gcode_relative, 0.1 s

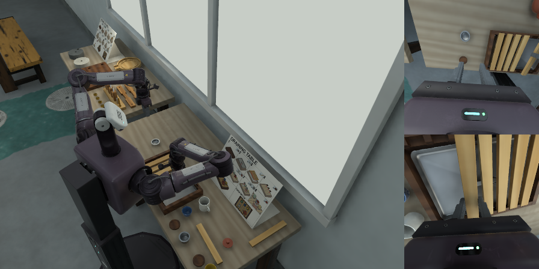R 356 -38 98, 3 19 -98, 35 92 19, 29. L 464 296 313, 1 0 -100, -28 -96 0, 37. Base. Camera -346 -873 1440, 54 49 -69, 67 -75 -1

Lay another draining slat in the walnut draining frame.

T1 G91 G1 X-1.3 Y4.8 Z-5.7 A0.4 B0.1 C1.1 S0.0
